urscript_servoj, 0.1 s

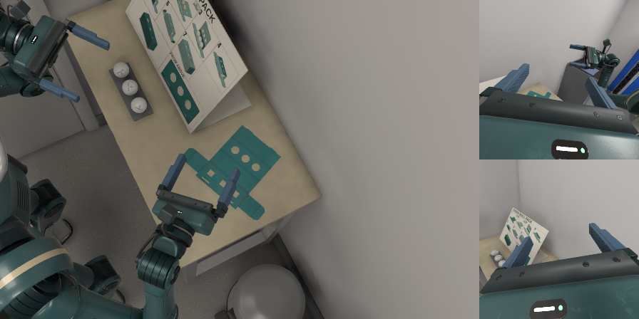R joints 25 36 22 140 -116 75 -18, 439 -257 441, 88 46 -7, 44 -79 43, 110. L joints 48 1 -6 139 -120 93 8, 371 24 479, 46 -89 -7, -89 -46 0, 110. Torso joints 464. Base. Camera 233 -474 1478, 24 18 -95, 78 -63 8
servoj([0.4359, 0.6354, 0.3770, 2.4359, -2.0217, 1.3126, -0.3141]) # right
rq_move(0) # right
servoj([0.8313, 0.0246, -0.1008, 2.4315, -2.0964, 1.6213, 0.1478]) # left
rq_move(0) # left
set_torso([0.464])
set_base([0.000, 0.000, 0.0000])

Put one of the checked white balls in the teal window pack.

servoj([0.4381, 0.6357, 0.3730, 2.4368, -2.0246, 1.3129, -0.3116]) # right
servoj([0.8301, 0.0257, -0.0974, 2.4314, -2.0933, 1.6213, 0.1464]) # left
set_base([-0.001, -0.033, 0.0286])
